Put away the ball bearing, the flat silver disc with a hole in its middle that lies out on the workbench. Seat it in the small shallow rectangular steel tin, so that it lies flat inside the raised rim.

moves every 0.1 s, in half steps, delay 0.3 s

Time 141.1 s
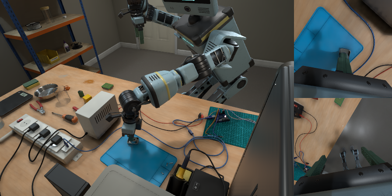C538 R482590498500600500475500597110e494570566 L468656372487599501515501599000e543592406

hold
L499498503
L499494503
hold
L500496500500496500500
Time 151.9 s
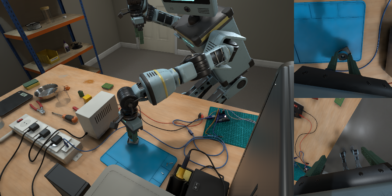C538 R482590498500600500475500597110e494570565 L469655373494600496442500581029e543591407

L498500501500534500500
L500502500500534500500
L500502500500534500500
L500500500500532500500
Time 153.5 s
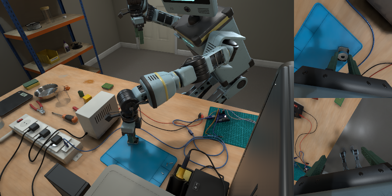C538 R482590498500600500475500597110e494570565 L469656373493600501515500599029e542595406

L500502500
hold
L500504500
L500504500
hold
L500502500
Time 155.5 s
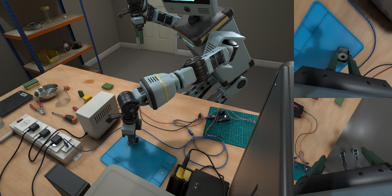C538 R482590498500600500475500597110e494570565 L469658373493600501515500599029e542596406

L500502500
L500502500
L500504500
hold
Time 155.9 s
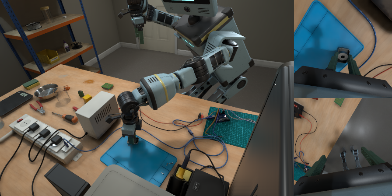C538 R482590498500600500475500597110e494570565 L469658373493600501515500599029e542596406

L500500500
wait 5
L500500500500500500505
L500500500500500500504
L500500500501500502509
hold
L500500500500500500500
hold
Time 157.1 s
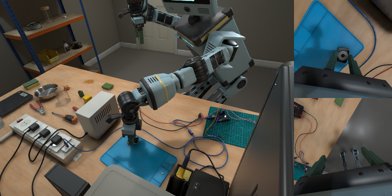C538 R482590498500600500475500597110e494570565 L469658373493600501515500599033e542596406

hold
L500500500
hold
hold
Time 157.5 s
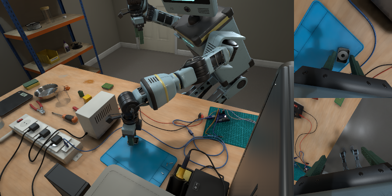C538 R482590498500600500475500597110e494570565 L469658373492600501515500599042e542596406

L500496500
L500492500500500500503
L500486500
L501480502500500500505
L504472503
L506464503500500500505
L508460502
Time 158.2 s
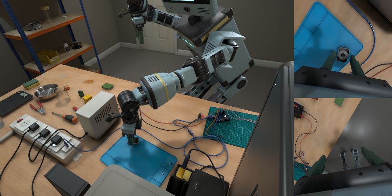C538 R482590498500600500475500597110e494570565 L469657373492600501515500599045e542595406

L509460504500500500506
L512458505
L515454508500500500506
L520454512
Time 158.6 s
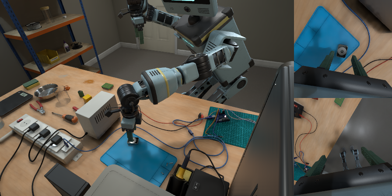C538 R482590498500600500475500597110e494570565 L470649374492600501515500599054e544591405

L526456515500500500506
L531460520
L534462521500500500505
L536464522
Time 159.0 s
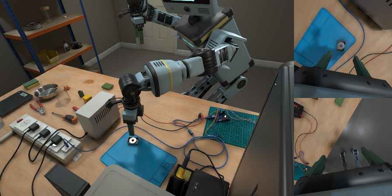C538 R482591498500600500475500597110e494570565 L473640375492600501515500599066e550585403

L538468521502500499505
L539472522
L542476523502500499504
L541478521
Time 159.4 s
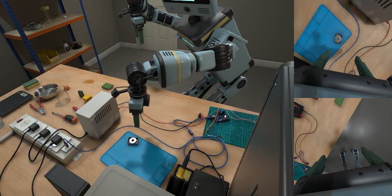C538 R482590498500600500475500597110e494570565 L479632379491600501515501599077e560578399

L537480523499500498503
L534484521
L530488518
L523494513
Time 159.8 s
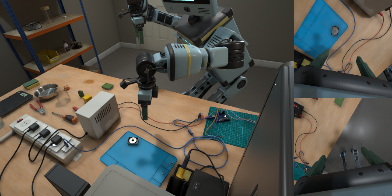C538 R482591498500600500475500597110e494570565 L488626384492600501515500599086e570576396

L515496510
L507498505
hold
hold
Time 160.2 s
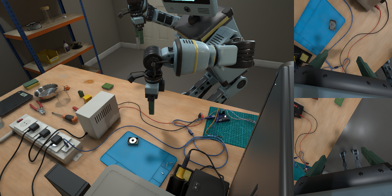C538 R482590498500600500475500597110e494570565 L495623388492600501515501599089e577575394

L500500500
hold
hold
hold
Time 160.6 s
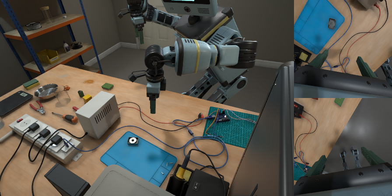C538 R482590498500600500475500597110e494570565 L497623389492600501515500599089e578575394

hold
hold
hold
hold
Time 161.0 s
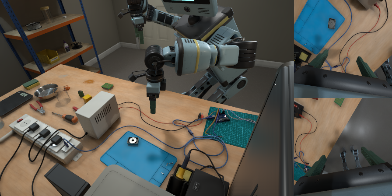C538 R482590498500600500475500597110e494570565 L497623389492600501515500599089e578575394

hold
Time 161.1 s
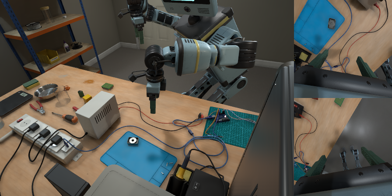C538 R482590498500600500475500597110e494570565 L497623389492600501515500599089e578575394

hold
hold
hold
hold
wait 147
done
